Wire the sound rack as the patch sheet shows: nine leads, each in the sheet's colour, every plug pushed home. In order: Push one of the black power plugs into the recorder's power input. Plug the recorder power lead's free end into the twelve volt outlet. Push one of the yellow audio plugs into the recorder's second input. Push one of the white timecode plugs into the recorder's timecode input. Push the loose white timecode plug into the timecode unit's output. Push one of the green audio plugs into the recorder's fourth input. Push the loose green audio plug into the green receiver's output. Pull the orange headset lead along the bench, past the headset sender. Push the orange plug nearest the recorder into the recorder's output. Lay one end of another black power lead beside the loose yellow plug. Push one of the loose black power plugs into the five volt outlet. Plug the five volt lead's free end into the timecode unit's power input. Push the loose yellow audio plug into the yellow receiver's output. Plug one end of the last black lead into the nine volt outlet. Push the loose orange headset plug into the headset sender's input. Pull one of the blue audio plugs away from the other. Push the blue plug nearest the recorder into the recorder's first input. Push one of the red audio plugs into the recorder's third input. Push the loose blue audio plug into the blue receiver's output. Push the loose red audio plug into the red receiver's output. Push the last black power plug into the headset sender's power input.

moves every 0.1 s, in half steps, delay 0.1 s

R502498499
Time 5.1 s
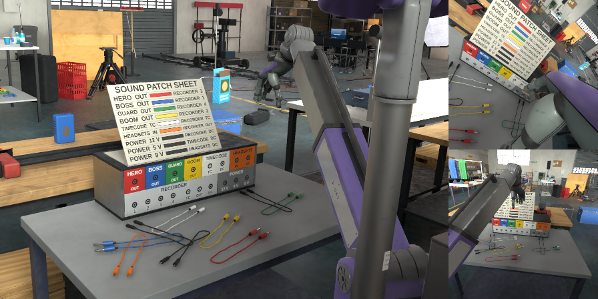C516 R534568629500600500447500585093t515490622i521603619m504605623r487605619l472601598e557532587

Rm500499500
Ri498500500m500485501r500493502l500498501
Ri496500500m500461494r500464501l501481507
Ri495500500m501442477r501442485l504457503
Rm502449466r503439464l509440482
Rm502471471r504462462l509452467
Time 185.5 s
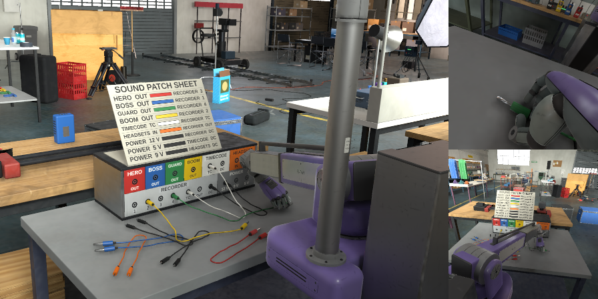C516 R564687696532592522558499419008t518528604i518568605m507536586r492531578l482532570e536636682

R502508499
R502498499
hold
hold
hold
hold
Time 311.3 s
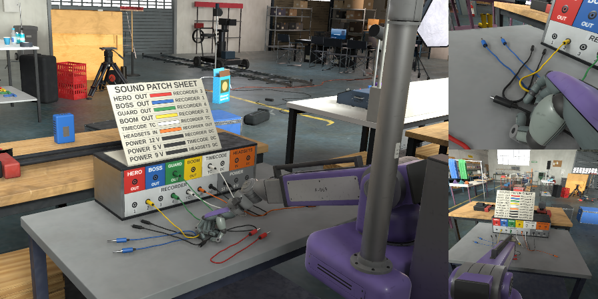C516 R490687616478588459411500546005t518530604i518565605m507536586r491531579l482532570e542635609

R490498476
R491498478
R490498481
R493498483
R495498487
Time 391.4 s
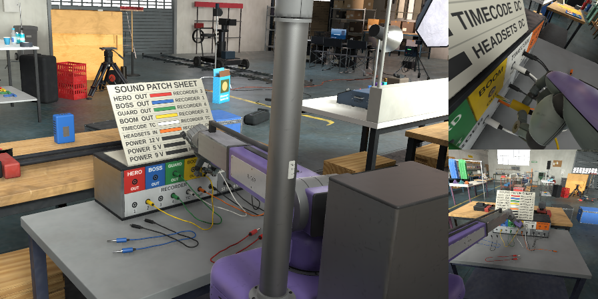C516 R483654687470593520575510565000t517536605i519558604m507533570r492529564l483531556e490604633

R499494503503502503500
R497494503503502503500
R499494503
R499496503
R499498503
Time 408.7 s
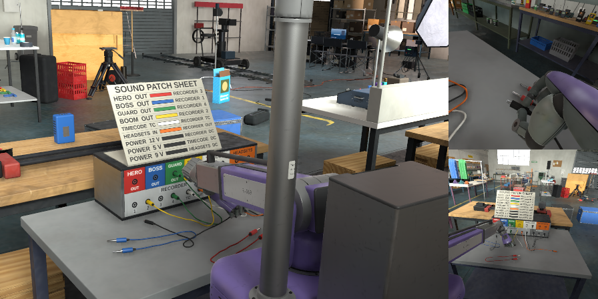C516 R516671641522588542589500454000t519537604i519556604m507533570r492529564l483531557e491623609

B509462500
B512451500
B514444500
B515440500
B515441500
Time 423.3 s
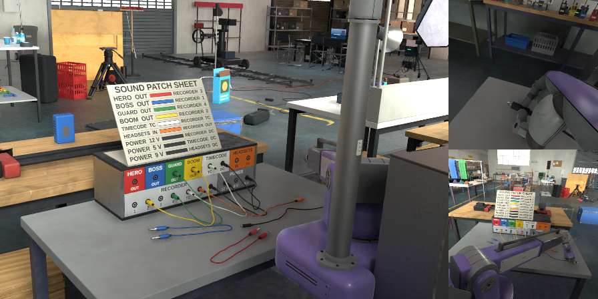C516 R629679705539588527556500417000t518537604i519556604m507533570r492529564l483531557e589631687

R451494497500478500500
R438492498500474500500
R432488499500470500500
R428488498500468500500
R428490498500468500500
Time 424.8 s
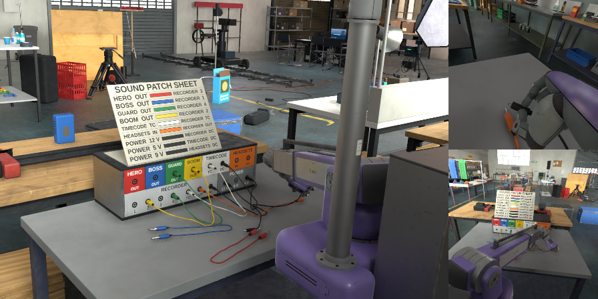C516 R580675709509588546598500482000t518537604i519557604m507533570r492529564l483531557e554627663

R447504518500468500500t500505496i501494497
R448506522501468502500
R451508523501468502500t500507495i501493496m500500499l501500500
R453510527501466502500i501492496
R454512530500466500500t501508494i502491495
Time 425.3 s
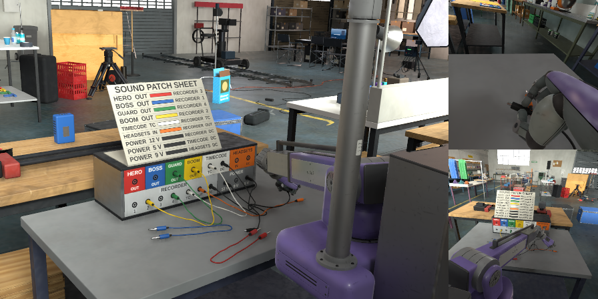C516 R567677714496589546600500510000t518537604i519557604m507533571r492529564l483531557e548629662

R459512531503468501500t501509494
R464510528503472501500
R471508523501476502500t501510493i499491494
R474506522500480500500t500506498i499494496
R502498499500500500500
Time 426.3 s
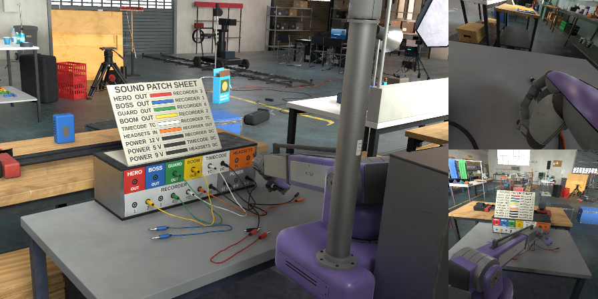C516 R557680721485589544595500533000t517542602i520551602m507533570r492529564l483531557e547631663

hold
R504498500500504500500t501506497i501494496
R507500501500508500500t501501500i500499498m500500503r499500503l500500502
R512500502500514500500t501494500i499509502m500501510r499501507l500501509
R515498500500520500500t500488501i497514503m499502513r499502512l500500510
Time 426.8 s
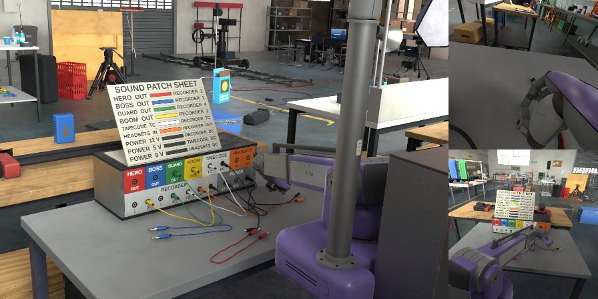C516 R558680721487589545596500529000t517542603i520553602m507533572r492529566l483530558e547631664

R520496500500528500500t499488502i498513503m499501507l500502510
R522494501500532500500t500492502m500501503r500500505
R528496503500534500500m500501503r500501502l500502504
R530496505500536500500r500500501
R530498505500536500500m500501503
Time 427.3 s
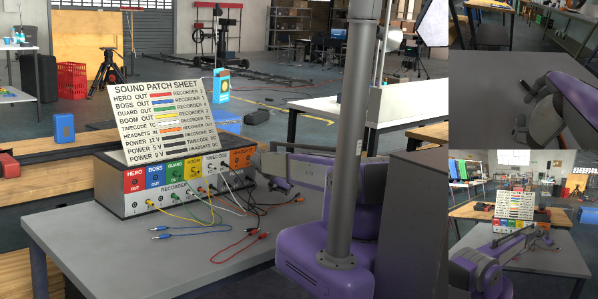C516 R564679722498588547600500504006t517529604i518567605m507534583r491531578l482532570e545631671

R528498503500536500500m500501503l500500501
R528498503500538500500m500501502
R527498502500538500500
R528498503499536498500m500501501
R529498503499536498500
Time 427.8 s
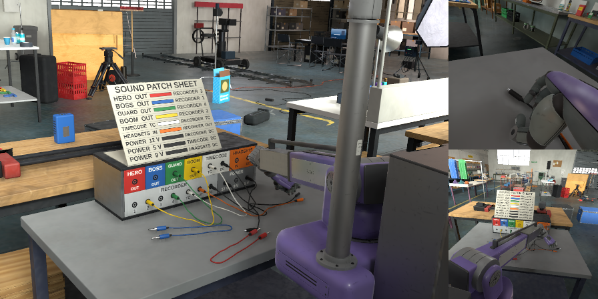C516 R571679723513588545596501472007t518529604i518567605m507536586r491531578l482532570e545631682

R528498505500536500500
R527500508500534500500
R529506512500524500500
R530514513500514500500
R525516513
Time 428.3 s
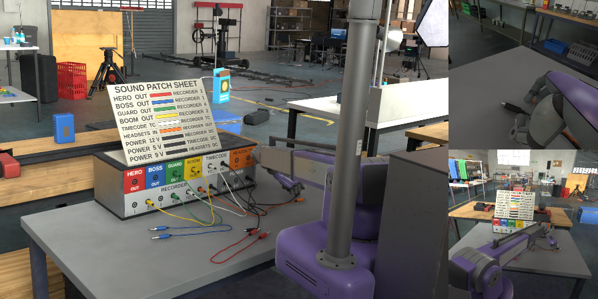C516 R579680725525588540585500448008t518529604i518567605m507536587r491531578l482532570e548633693

R521512513
R512506508
R505502502500500500500
hold
hold
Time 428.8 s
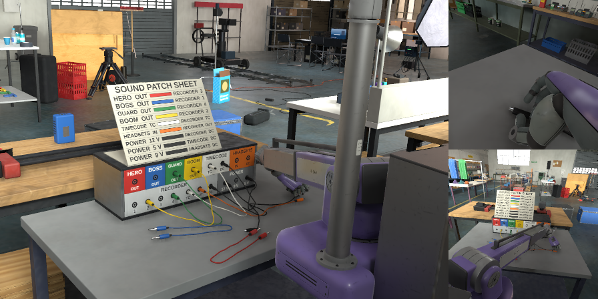C516 R582683727525588540584500446008t518529604i518567605m507536587r491531578l482532570e550635695

hold
R498500496498504501500
R496502495498510501500
R496504495499510503500
R497504497499508503500
R499504498
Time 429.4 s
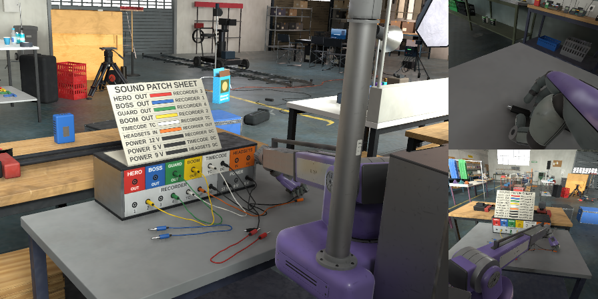C516 R582684727526589537581500441008t518529604i518567605m507536587r491531578l482532570e550635697

R499506498
R501508497
R501508497
R502508499
R502508499
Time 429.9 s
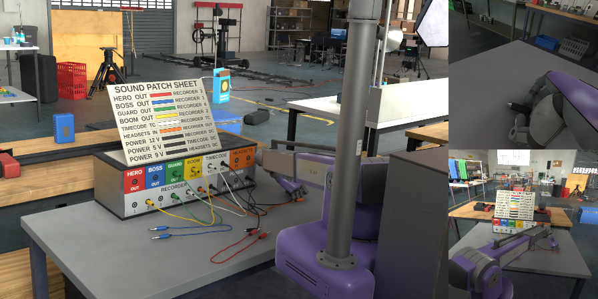C516 R581686726527589537581500441008t518529604i518567605m507536587r491531578l482532570e549637698

R502506499
R502498499
hold
hold
hold
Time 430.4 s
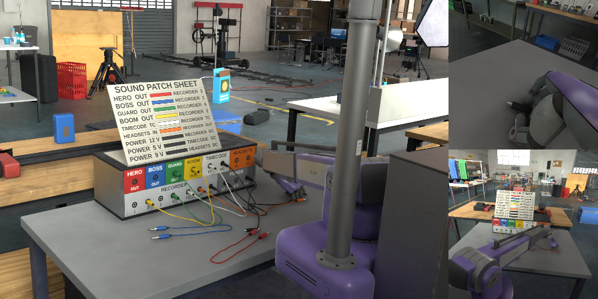C516 R582687727527589537581500441008t518529604i518567605m507536587r491531578l482532570e550638698

hold
Ri500501501
Rt500501500i500500501
Rt500504500i500496500
Rt500505500i500495500
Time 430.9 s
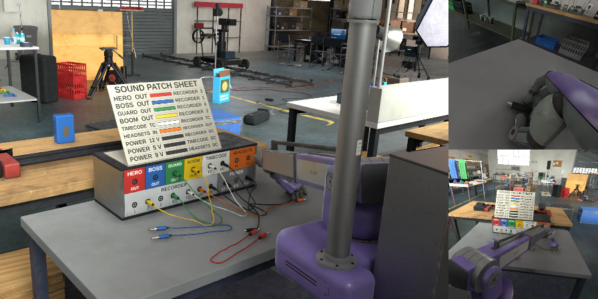C516 R582687727527589537581500441006t518530604i518566605m507536587r491531578l482532570e550638698

Ri501495499
Ri501495499
Rt500501500i501495499
Rt500502500i501495499
Rt500503499i500498499
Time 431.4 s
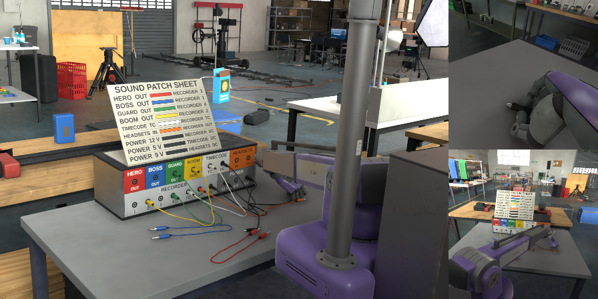C516 R582687727527589537581500441000t518534605i519558604m507536587r491531578l482532570e550638698

Rt500500499m500500499
Rt500502498i500497498m500499496r500499496l501499497
R501500497m500498496l502499496
Rt500503498i501496498m500498496r500499496
R499500498m500498496r500499496l501499496
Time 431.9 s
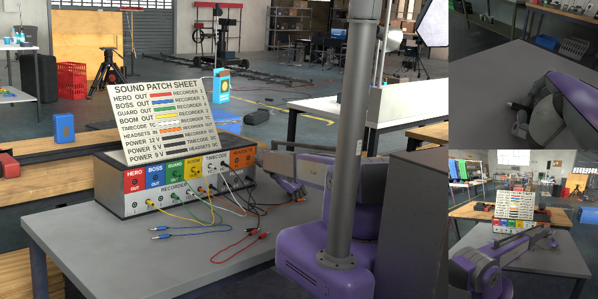C516 R582687726527589537581500441000t518535604i519558604m507535583r492530575l483531567e550638698

R500502500m500498496r500499496l501499496
R502500499m500499496r500499496
Rt499503499i500496498m500499496r500499496l501500497
Rm500499496r500499496
Rm500499496r500499496l501501498
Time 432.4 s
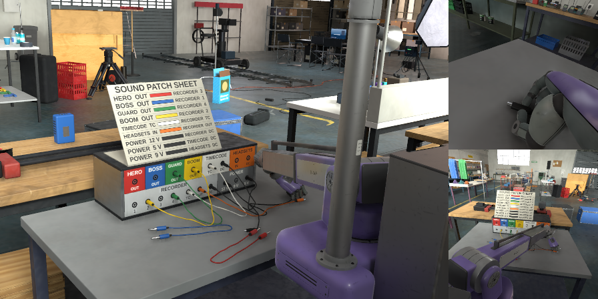C516 R582687727527589537581500441000t518536604i519558603m507533577r492529570l483530561e550638698

Rm500500497r500500497l500501498
Rm500500497r500500497
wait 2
Rt500504497i501494497r500501498
R502502499t500507495i502491495
Rt500508495i502490495m500500499r500500497l501500499
Rm500500498
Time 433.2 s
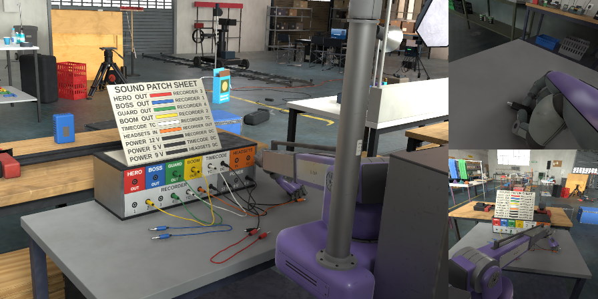C516 R582687727527589537581500441000t518536604i519557603m507532573r492529566l483531559e549638698

Rr500500497
Rm500500498
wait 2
R501494502
R497488503
R493484505500498500500
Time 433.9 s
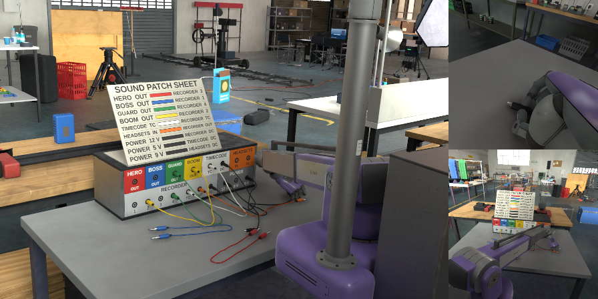C516 R581686727526589537581500441000t518536605i519557604m507532570r492529564l483531557e549637698

R488484503500496500500t501509494
R486488502500490500500
R485492500500482500500
R481494502500476500500
R477496501500472500500
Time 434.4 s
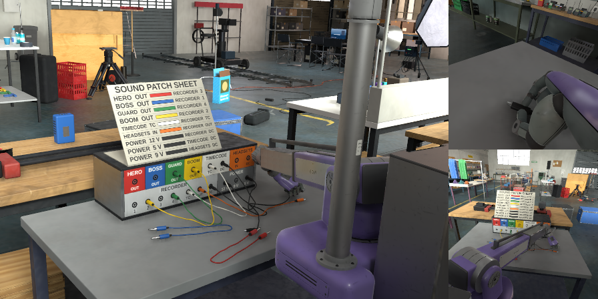C516 R578684728523589539586500448000t518536605i519557604m507532570r492529564l483531557e547635695

R471496504500468500500
R468496503500466500500
R470496500502466499500
R472496497502468499500
R476496495500468500500
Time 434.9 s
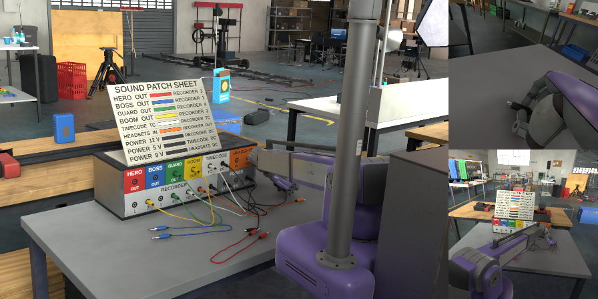C516 R570684729512589543597500474000t518536605i519557604m507532570r492529564l483531557e543635686

R475496493500466500500
R477498492501466502500
R476498490501466502500
R476498490500466500500
R475498491500466500500
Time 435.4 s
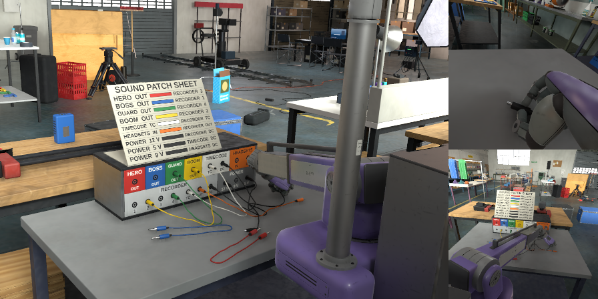C516 R563684728499589545600500503000t518536605i519557604m507532570r492529564l483531557e543634676

R476498490501468502500
R477498492501468502500
R477498492502468499500
R478498494502470499500
R482498494501474502500
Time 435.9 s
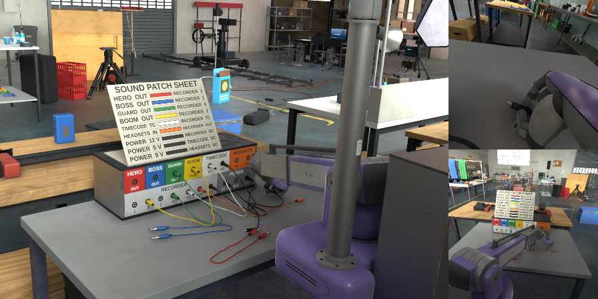C516 R556684726487589543595499531000t518536605i520556604m507532570r492529564l483531557e545634669

R488498497501478502500
R492498497501484502500
R494498496500490500500
R497498497
hold
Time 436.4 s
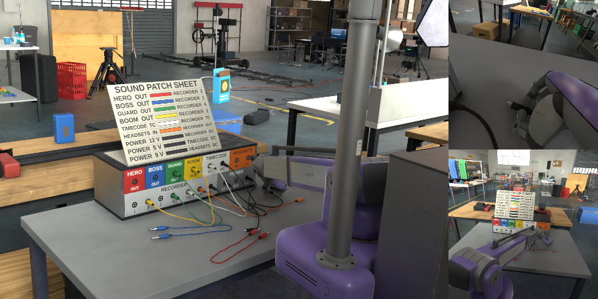C516 R553683725480589541590500545000t518536605i520556603m507532570r492529564l483531557e547634666

hold
R501490497499498503500t500509493i501492496
R500480496498496505500
R499466492498494505500
R493456488497492508500
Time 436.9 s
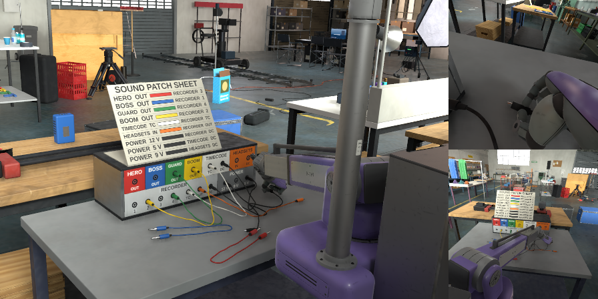C516 R552680724477589539588502547000t518536605i519557604m507532570r492529564l483531557e548631665

R478450485494490511500
R461452486493486514500
R439462489493480514500
R424480491492480512500
R422496496492482512500
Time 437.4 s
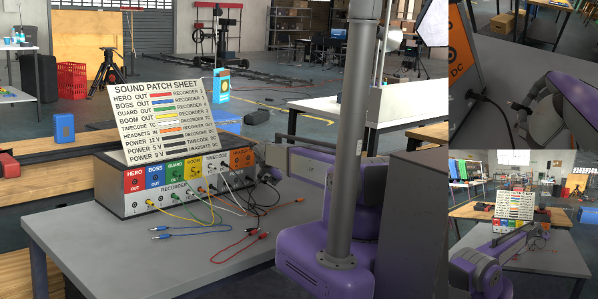C516 R540671721464588530581514557000t518537604i519557604m507532570r492529564l483531557e546620664

R429508502493488509500
R440518508496492506500
R453522513497498503500
R467516519
R476506519499500503500
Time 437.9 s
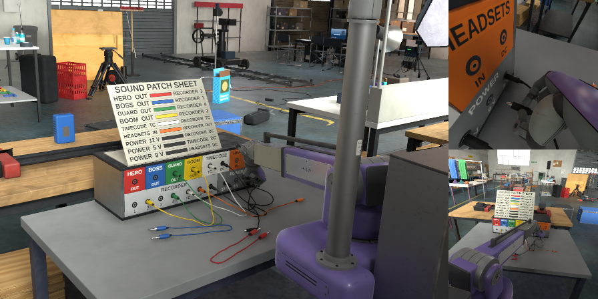C516 R526675724458588524577520561000t518537604i519557604m507532570r492529564l483531557e536623668

R482500519
R487496514
R491496510
hold
hold
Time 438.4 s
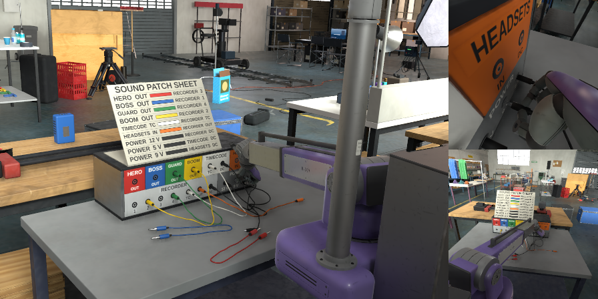C516 R522675727457587524576521561000t518537604i519557604m507532570r492529564l483531557e534623672

hold
hold
hold
R504498498
hold
R504496498
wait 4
R502500499
R500502500
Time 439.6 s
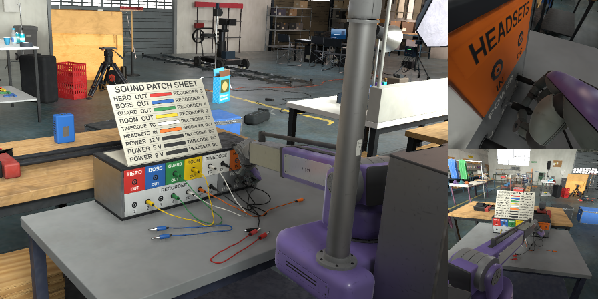C516 R523675727457587524576521561000t518537604i519557604m507532570r492529564l483531557e534623672

hold
R500500500
R498500501
hold
R498498501
